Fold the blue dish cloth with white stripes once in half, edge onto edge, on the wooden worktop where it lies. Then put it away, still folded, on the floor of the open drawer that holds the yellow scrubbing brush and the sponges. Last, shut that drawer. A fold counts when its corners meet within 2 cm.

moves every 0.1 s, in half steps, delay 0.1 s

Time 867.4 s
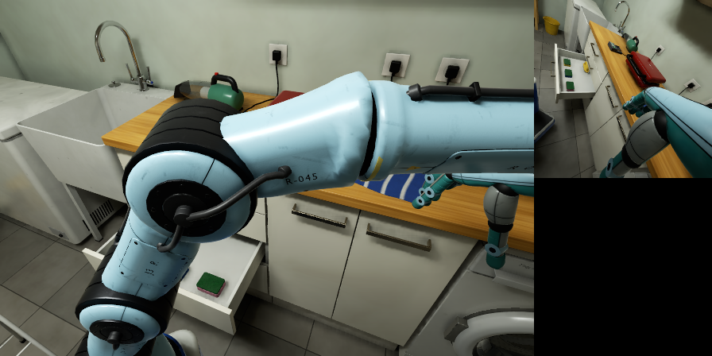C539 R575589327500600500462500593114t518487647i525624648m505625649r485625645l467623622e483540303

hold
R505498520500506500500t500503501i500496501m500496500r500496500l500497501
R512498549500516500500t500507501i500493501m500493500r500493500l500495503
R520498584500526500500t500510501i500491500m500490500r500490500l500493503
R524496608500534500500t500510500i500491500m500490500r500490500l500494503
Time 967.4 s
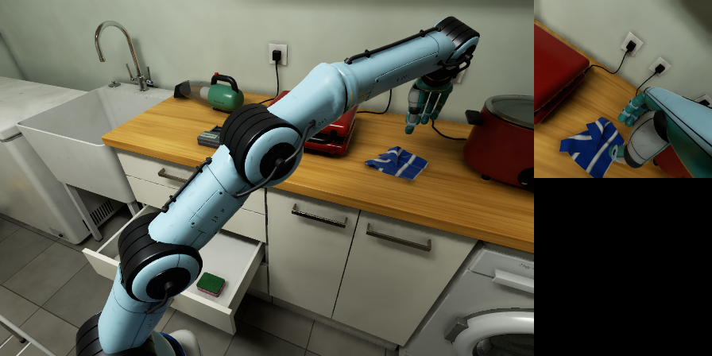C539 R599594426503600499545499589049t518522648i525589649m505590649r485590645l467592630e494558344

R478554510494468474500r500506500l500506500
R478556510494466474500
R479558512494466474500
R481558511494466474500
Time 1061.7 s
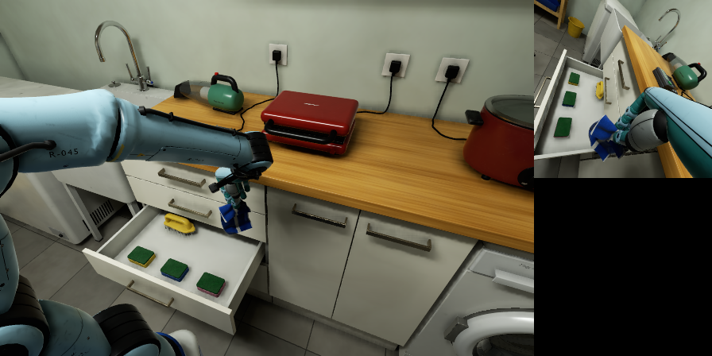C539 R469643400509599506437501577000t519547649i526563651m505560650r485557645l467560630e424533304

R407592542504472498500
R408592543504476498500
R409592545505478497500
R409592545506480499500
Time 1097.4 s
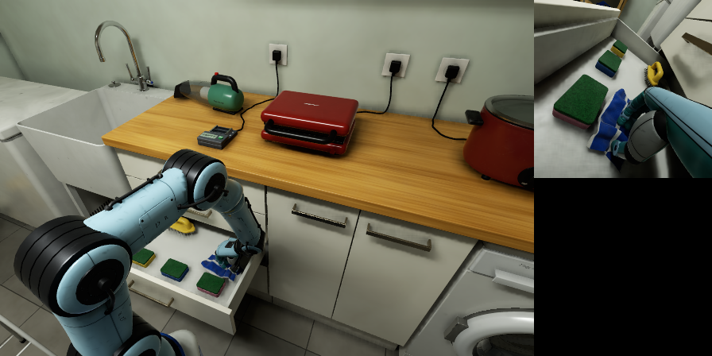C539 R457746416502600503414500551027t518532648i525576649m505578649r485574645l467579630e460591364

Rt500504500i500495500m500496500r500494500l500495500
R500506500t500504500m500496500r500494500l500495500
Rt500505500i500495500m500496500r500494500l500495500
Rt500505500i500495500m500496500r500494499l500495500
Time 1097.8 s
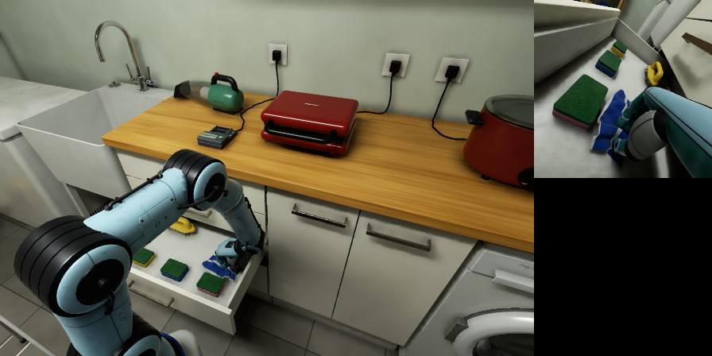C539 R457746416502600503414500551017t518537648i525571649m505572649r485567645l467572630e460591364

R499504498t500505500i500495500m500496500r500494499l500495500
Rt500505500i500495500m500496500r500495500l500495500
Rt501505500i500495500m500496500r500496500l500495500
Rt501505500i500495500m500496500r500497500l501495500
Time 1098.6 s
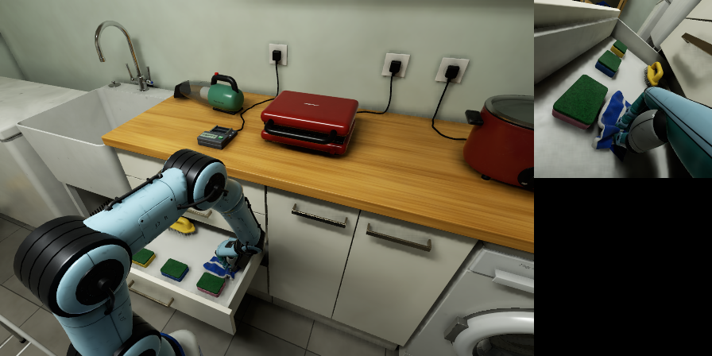C539 R457746416502600503414500551000t517545649i525562650m505563649r485557645l467560630e460590364

Rm500494500
R500504500t501512497i499494498m500499499
Rt502519495i499492497m500498498
Rt503524492i499489496m500497497
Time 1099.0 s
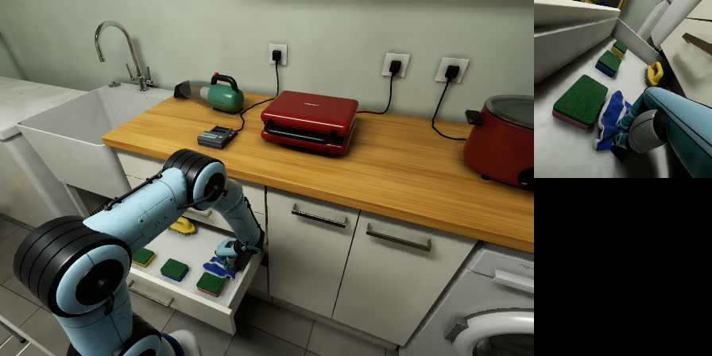C539 R457746416502600503414500551000t517544649i525560649m505560650r485557645l468560630e460590364

hold
hold
hold
R498488496503500501500
R493468494504500498500
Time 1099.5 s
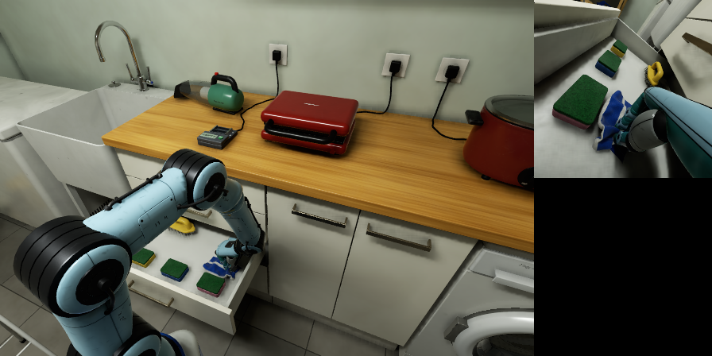C539 R457746416502600503414500551000t517545649i525561650m504560649r485557645l468560630e460590363

R488448494507500497500
R482434495509500496500
R475426494511500495500
R469422495513500494500
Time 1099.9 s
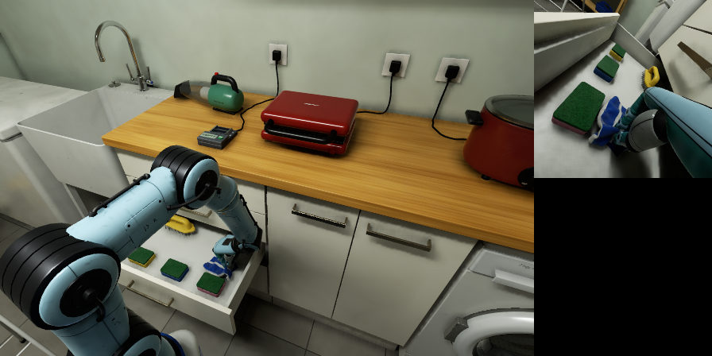C539 R455738416504600508414500551000t517545649i525561650m504560649r485557645l468560630e455582356

R464420495512500492500
R464420495511502495500
R469418495
R475416494502504499500
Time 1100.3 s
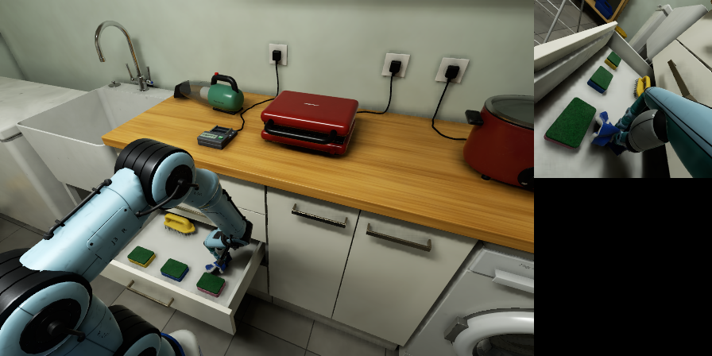C539 R449724415508599515414500551000t517545649i525561650m504560649r485557645l468560630e446572345

R478414495500504500500
R480416494500506500500e470440455
R482422495
R484432494498504501500
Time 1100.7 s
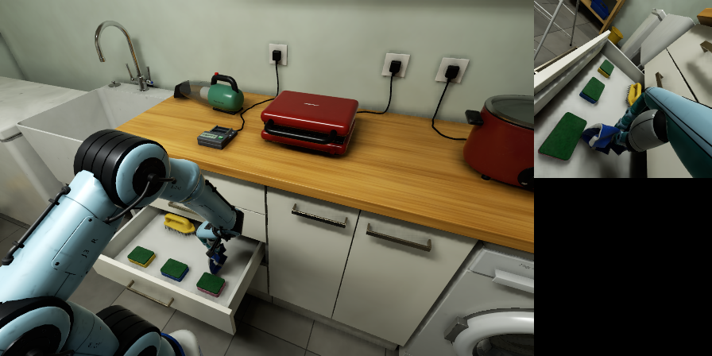C539 R445709414509598515416500554000t517545649i525561650m504560649r485557645l468560630e440561337

R489454496
hold
R498494501
hold
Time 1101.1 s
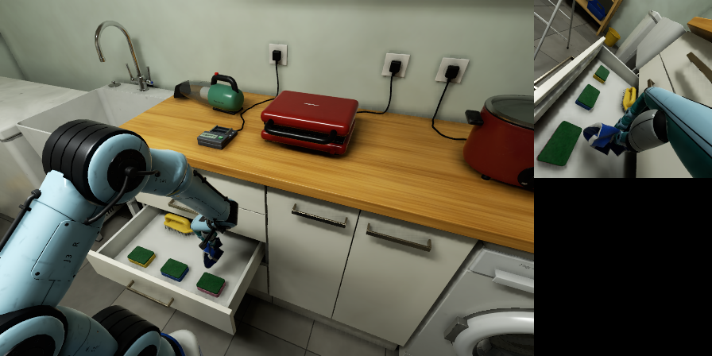C539 R443702413509599515416500555000t517545649i525561650m504560649r485557645l468560630e438558333

hold
hold
hold
hold
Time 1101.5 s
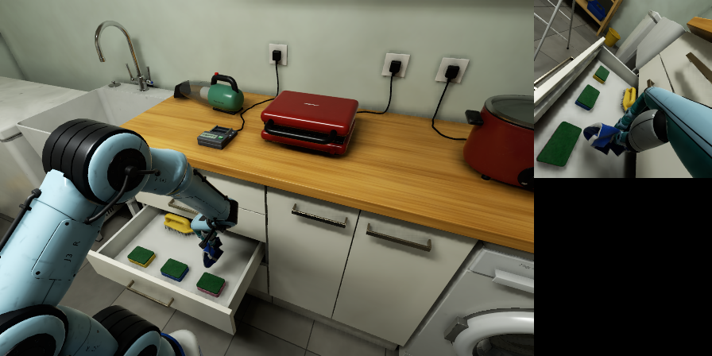C539 R443702414509599514416500555000t517545649i525561650m504560649r485557645l468560630e438558333

hold
hold
hold
hold
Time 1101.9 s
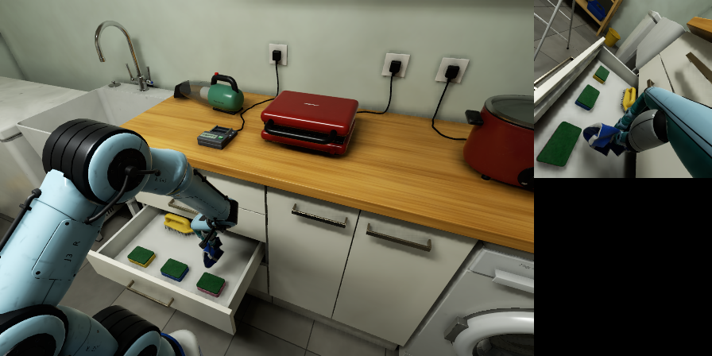C539 R443702414509599514416500555000t517545649i525561650m504560649r485557645l468560630e438558333

hold
hold
hold
hold
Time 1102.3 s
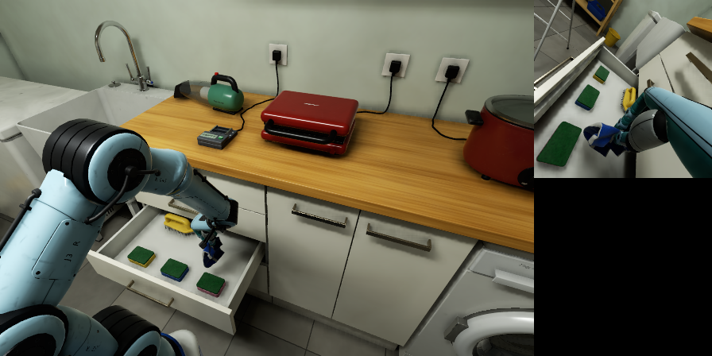C539 R443702414509599514416500555000t517545649i525561650m504560649r485557645l468560630e438558333

hold
hold
hold
hold
hold
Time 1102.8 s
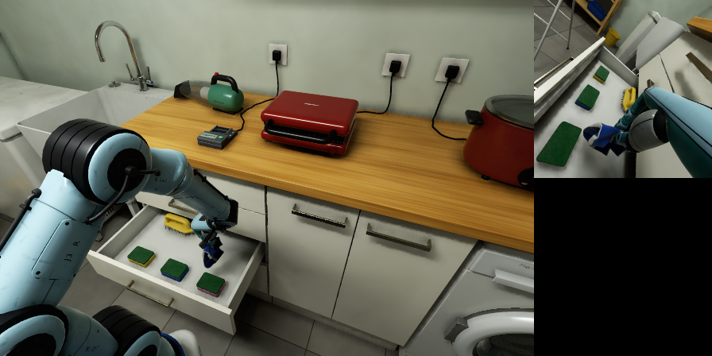C539 R443702414509599514416500555000t517545649i525561650m504560649r485557645l468560630e438558333

hold
hold
R512474492500508500500
R525444484499514503500
R542412476497522504500
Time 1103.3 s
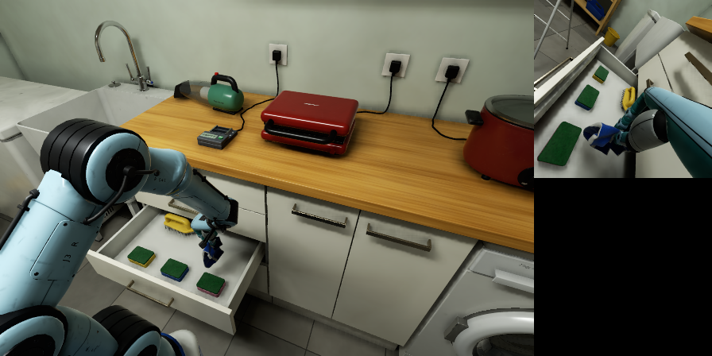C539 R445698412509599514418499558000t517545649i525561650m504560649r485557645l468560630e437555330

R548398471495524504500
R553388466495526503500
R554384465493528503500
R557384466494530505500
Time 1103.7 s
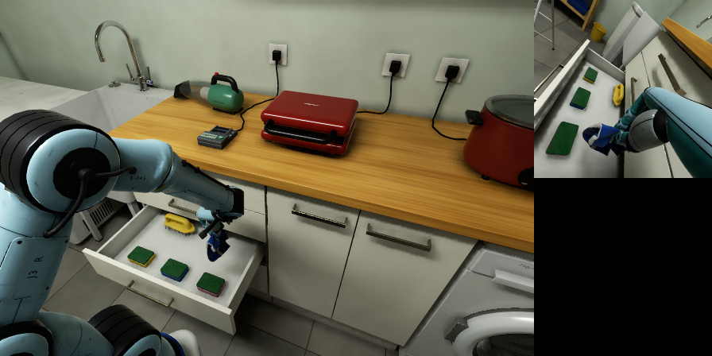C539 R454680407509599511428499569000t517545649i526561650m504560649r485557645l468560630e432546317

R560384467494532505500
R563386466495534504500
R566388467495536503500
R571390467495538503500
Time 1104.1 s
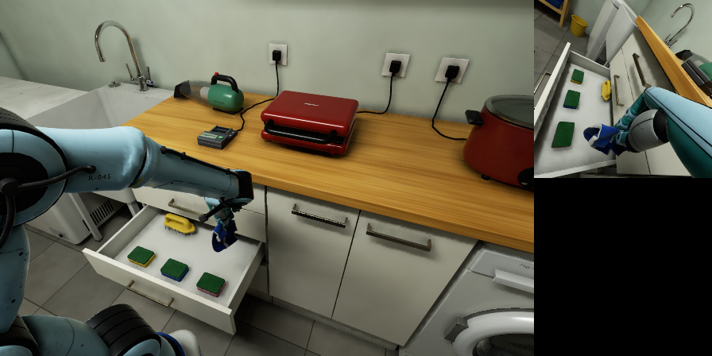C539 R464660401507599507443498582000t517546649i526561650m504560649r485557645l468560630e425540306

R573390468495540503500
R576392469495540504500
R576392469495540504500
R576392469495542504500
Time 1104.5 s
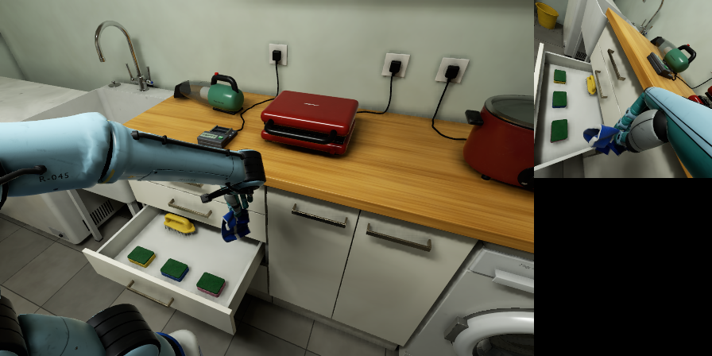C539 R477641396506600504464499593000t517546649i526561650m504561649r485557645l468560630e418536299

R576392469495542503500
R578392468496542502500
R579394467496542502500
R583398470496544502500
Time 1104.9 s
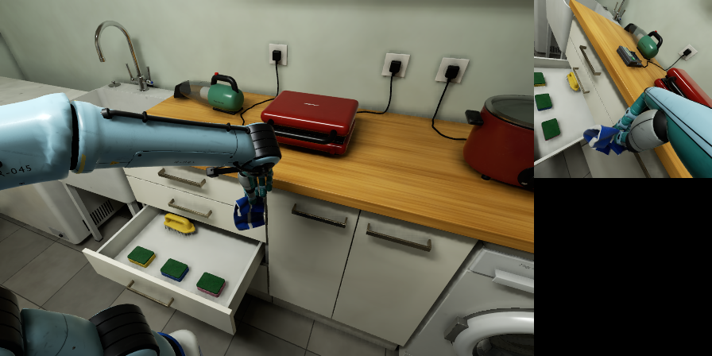C539 R490623390504600501488500599000t517546649i526561650m504561649r485557645l468560630e413534296

R586408471497544504500
R590418475497546504500
R593430476496546502500t503522493
R595438477498546501500
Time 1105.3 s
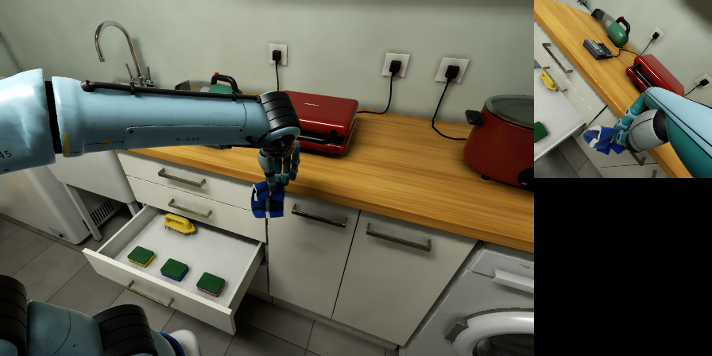C539 R505608385502600499515501599000t516546649i526561650m504561649r485557645l468560630e413532298

R596444479498546501500
R596446479498548501500
R595448482498548501500
R594448480498546501500
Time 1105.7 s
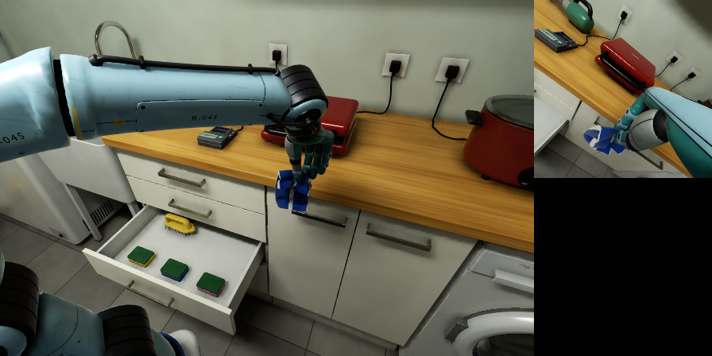C539 R521599381500600498541502591000t516546649i526561650m504561649r485557645l468560630e417530301

R595448482500546500500
R598452483500546500500
R597458485500548500500
R600466491500548500500
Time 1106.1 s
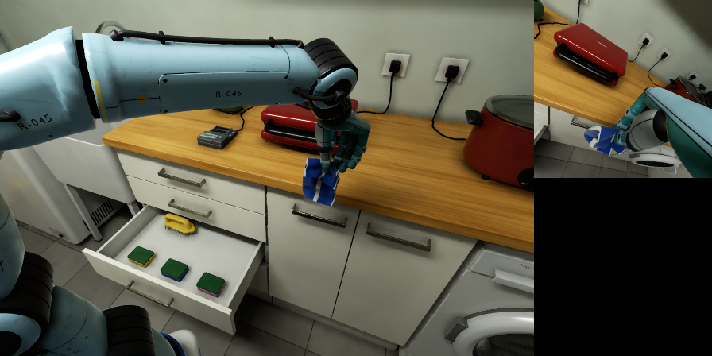C539 R537590378498600498564503576000t516546649i526561650m504561649r485557645l468560630e424529305

R599476495499546498500
R603484502499546498500
R603494507499546498500
R604498510499546498500
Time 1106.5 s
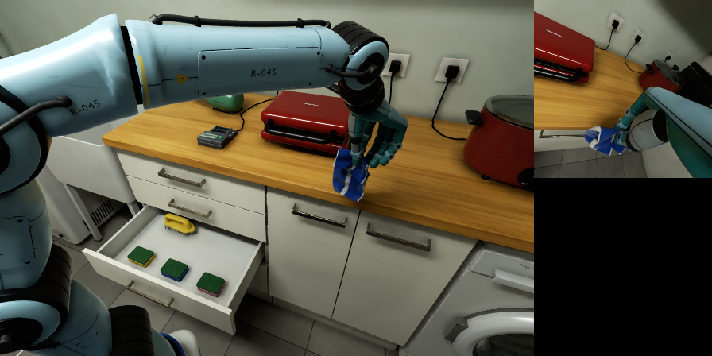C539 R554587378497600499583503556000t516546649i526561650m504561649r485557645l468560630e435529310

R604500510499546498500
R604502510498548496500
R604502510498548496500
R605502512498548496500
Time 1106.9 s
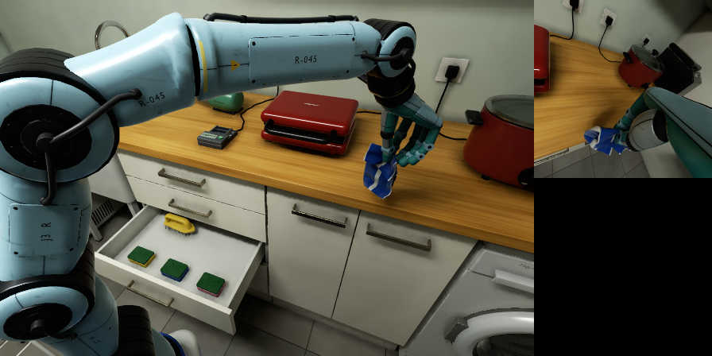C539 R572587379497600500595503531000t516546649i526561650m504562649r485557645l468560630e448532317

R605502512501546497500
R605506512501546497500
R604508510499546498500
R604512509498546496500
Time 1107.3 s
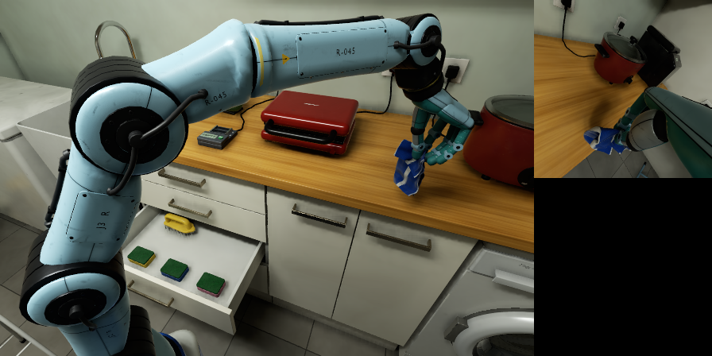C539 R590587381498600501600502504000t516546649i526561650m504562649r485557645l468560630e464537325

R604514509498546496500
R605520508498546496500
R604522509498546496500
R596522506498544496500
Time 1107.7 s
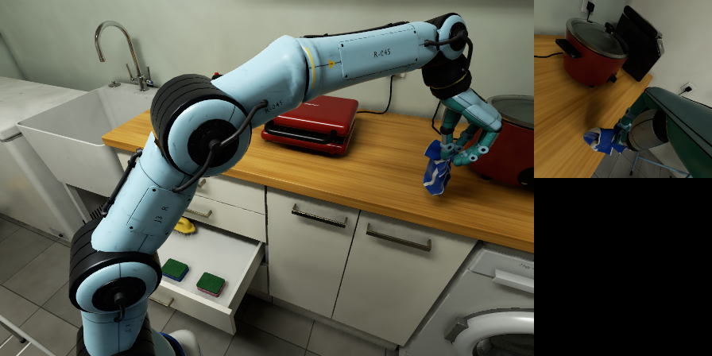C539 R607589382499600501597501477000t515547649i526561650m504562649r485557645l468560630e481546334

R581520504498538496500
R555514503499524498500
hold
hold
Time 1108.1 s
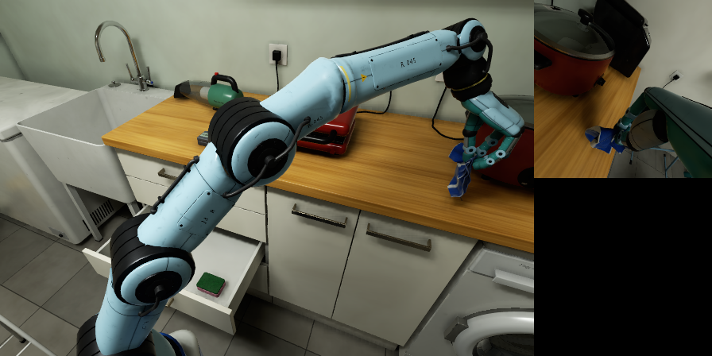C539 R618592382500600500592500461000t515547649i526561650m504562649r485557645l468560630e494555341

hold
hold
hold
hold
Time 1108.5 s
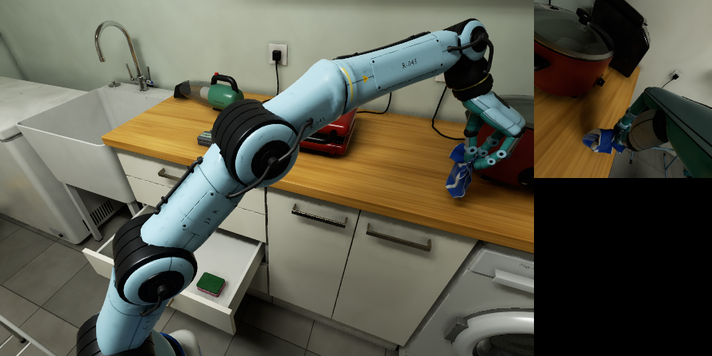C539 R618592383500600500592500461000t515547649i526561650m504562649r485557645l468560630e494556341

hold
hold
hold
hold
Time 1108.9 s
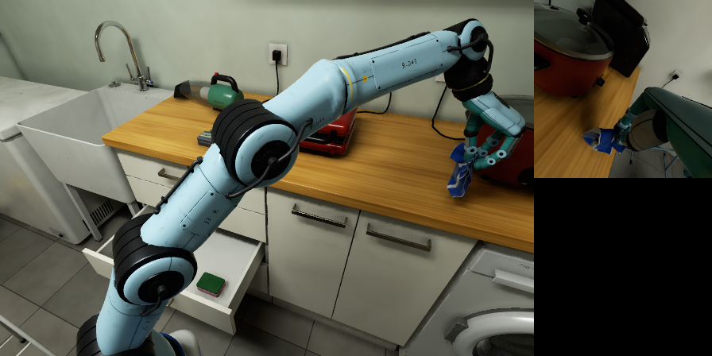C539 R618592383501600500592500461000t515547649i526561650m504562649r485557645l468560630e494556341

hold
hold
hold
hold
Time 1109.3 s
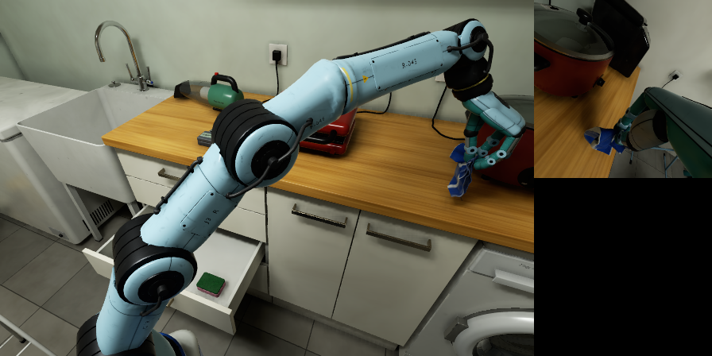C539 R618592383500600500592500461000t515547649i526561650m504562649r485557645l468560630e494556341

hold
hold
hold
hold
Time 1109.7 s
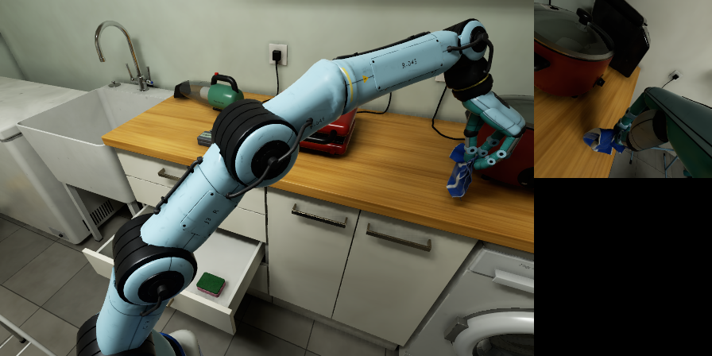C539 R618592383500600500592500461000t515547649i526561650m504562649r485557645l468560630e494556341

hold
hold
hold
hold
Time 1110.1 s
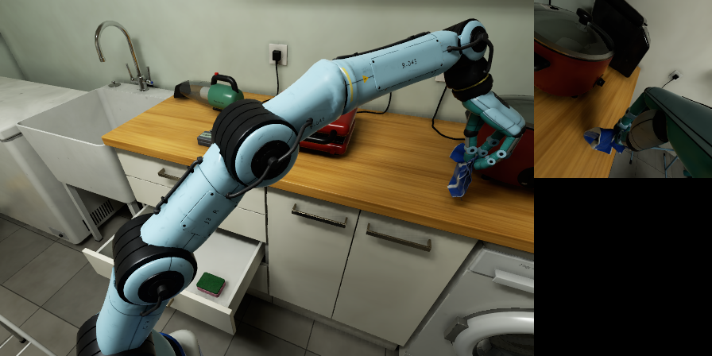C539 R618592383500600500592500461000t515547649i526561650m504562649r485557645l468560630e494556341

hold
hold
R479500479500516500500
R461500459500532500500
R442498443500544500500
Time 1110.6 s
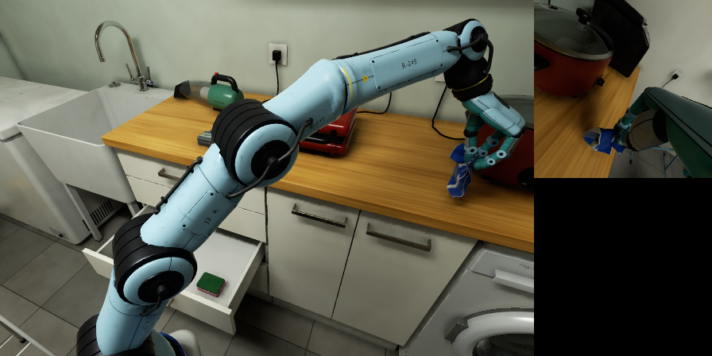C539 R617592381500600500590500456000t515547649i526561650m504562649r485557645l468560630e491554340

R438498439500546500500
R437498437498546501500
R436498435498548501500
R437500437498548501500
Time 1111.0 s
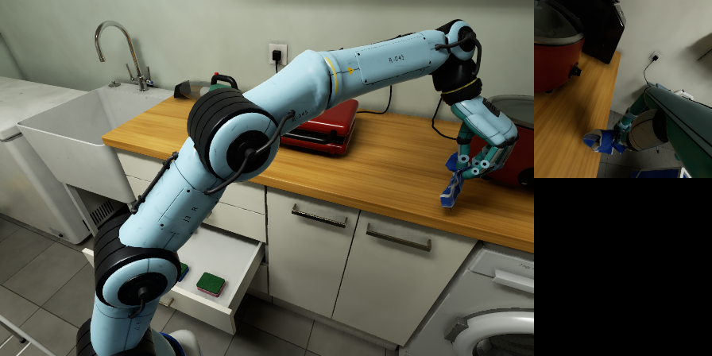C539 R606592371501600500575500434000t515547649i526561650m504562650r485557645l468560630e484548336

R439502436498548501500
R451510443499548503500
R466520452499548503500
R483532464499548503500
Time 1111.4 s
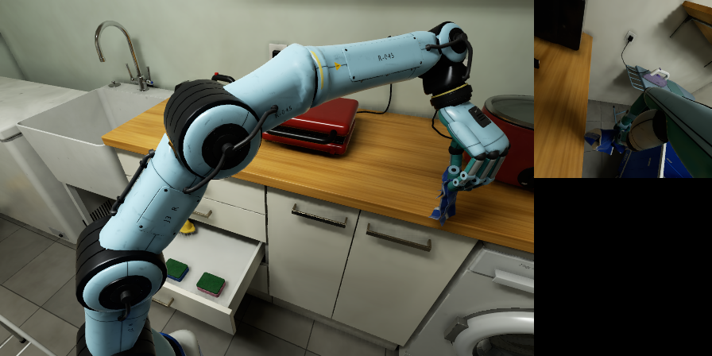C539 R597593360501600500554500416000t515547649i526561650m504562650r485557645l468560630e480546333

R494540469499548503500
R501548475499548503500
R503556479499544503500
R501564488498534501500
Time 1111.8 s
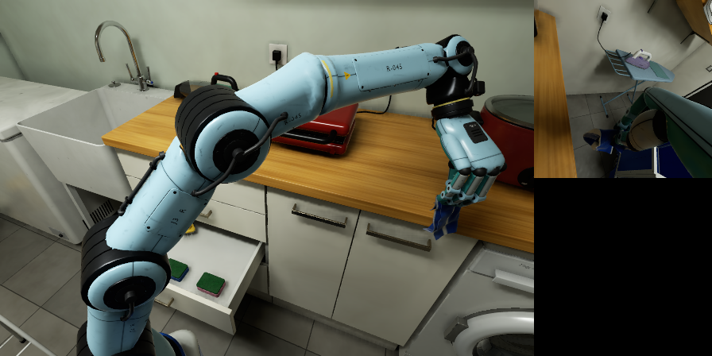C539 R595600355501600500528500404000t515547649i526561650m504562650r485557645l468560630e486550335

R501568497498524501500
R499570507498516501500
R499568516500510500500
R497552530501506502500
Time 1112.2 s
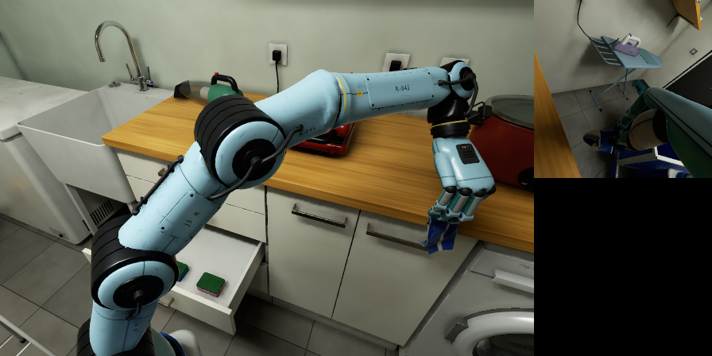C539 R596611355501600499514499401000t515547649i526561650m504562650r485557645l468560630e489553337

R494534545
R492516554
R492508559
R493504556
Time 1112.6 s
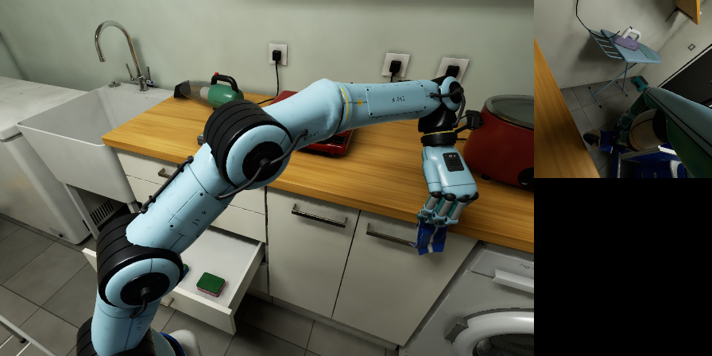C539 R595617362500600500512500401000t515547649i526561650m504562650r485557645l468560630e491556341

R492504554
R493500552
R493500552
R493500552
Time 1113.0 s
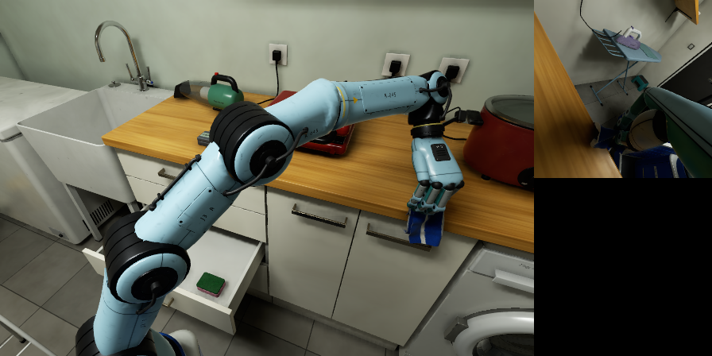C539 R594618372500600499512500401000t515547649i526561650m504562650r485557645l468560630e493559346

R493498552
R494500549
R495498551
R494500549
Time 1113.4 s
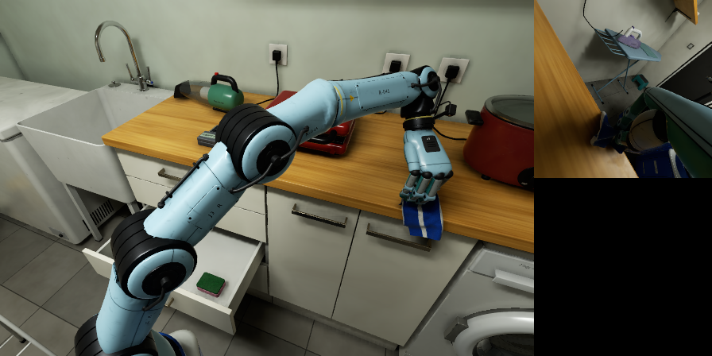C539 R592617381500600500512500401000t515547649i526561650m504562650r485557645l468560630e494562351

R494500545
R495500531
hold
R500500504
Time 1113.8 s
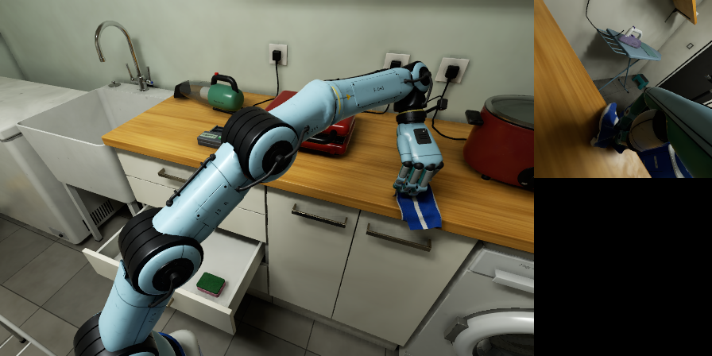C539 R592617388500600500512500401000t515547649i526561650m504562650r485557645l468560630e495565355

hold
hold
hold
R498500510
R498500523
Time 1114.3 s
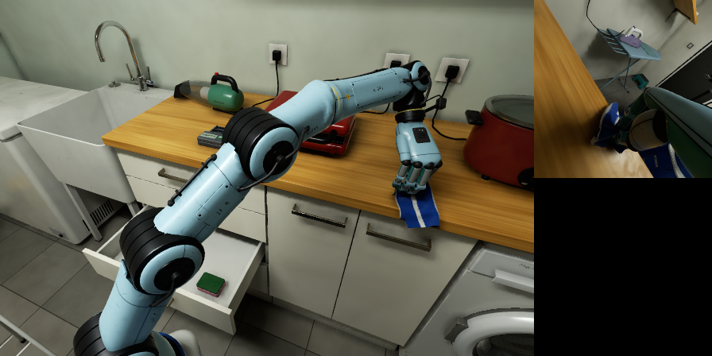C539 R592618388500600500512500401000t515547649i526561650m504562650r485557645l468560630e495565355

R496500533
R496500537
R496500537
R496502537
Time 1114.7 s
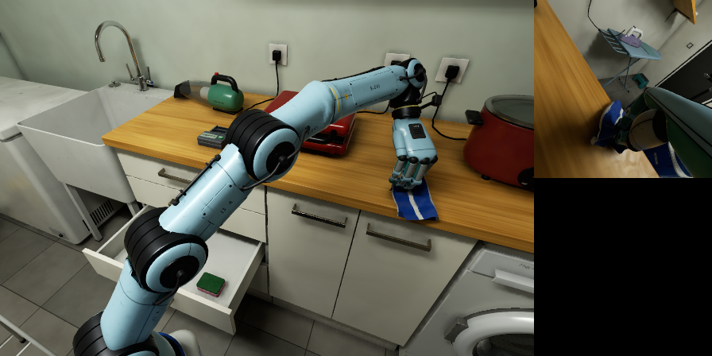C539 R591618394500600500512500401000t515547649i526561650m504562650r485557645l468560630e496568359

R495500536
R496500537
R496500537
R496502537
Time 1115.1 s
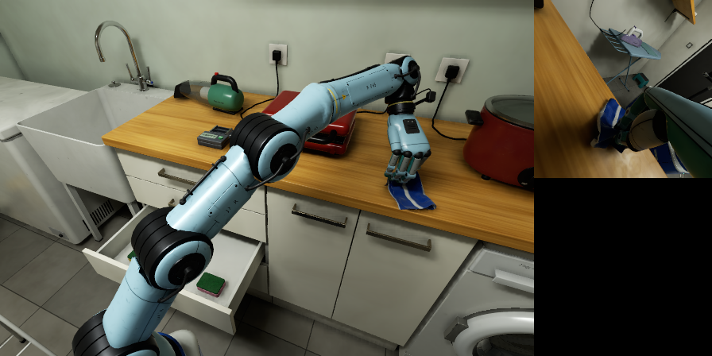C539 R590618401500600500512500401000t515547649i526561650m504562650r485557645l468560630e498572363

R496502537
R495500536
R496500537
R496502537
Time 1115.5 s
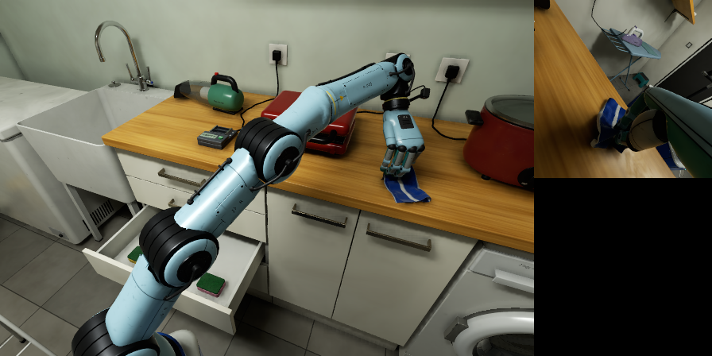C539 R590618407500600500512500401000t515547649i526561650m504562650r485557645l468560630e499577368

R496500537
R497502535
R497508530
R497516526
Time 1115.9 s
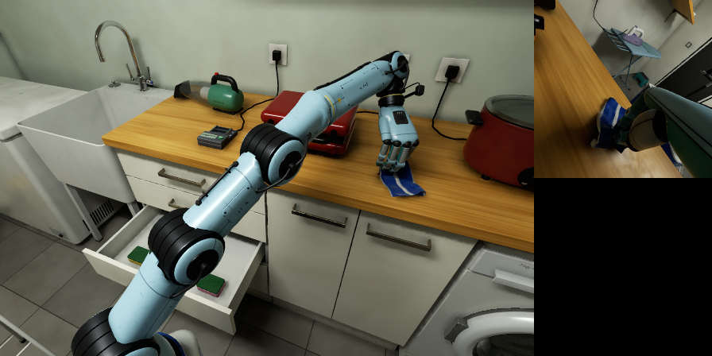C539 R589618413500600500512500401000t515547649i526561650m504562650r485557645l468560630e501583373

R497524517e499506512
R497530508e496492502
R499530498
R499528494
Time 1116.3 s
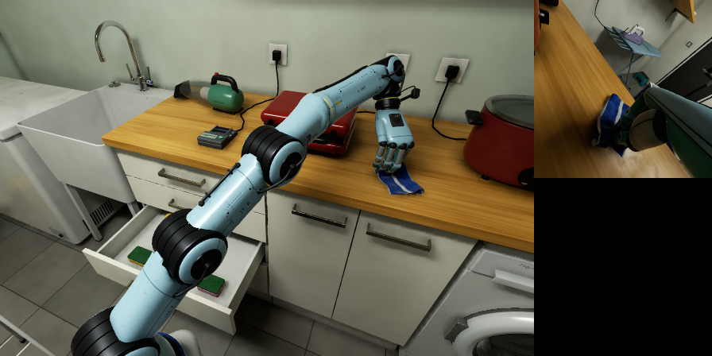C539 R589623415500600500512500401000t515547649i526561650m504562650r485557645l468560630e501583373

R499520494
R501510497
hold
R500504500500502500500
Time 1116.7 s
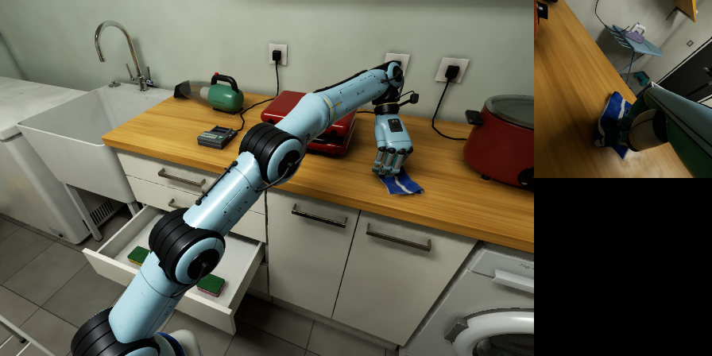C539 R589625415500600500512500401000t515547649i526561650m504562650r485557645l468560630e500581373

hold
hold
hold
Rt505517494i499491497m501497498r500503501l499503500
Rt504501498i500506500m500509500r500509500l497511501
